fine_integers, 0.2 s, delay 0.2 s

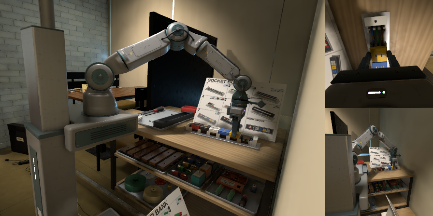R 458 -460 46, 0 0 -100, -99 -16 0, 48. Base. Camera -367 -729 323, 74 64 -22, 66 -75 5
45764,-46036,4593,23888,-20352,44,4815,0,0,0

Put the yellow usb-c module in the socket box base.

45771,-46046,4569,23889,-20351,42,6315,0,1,0
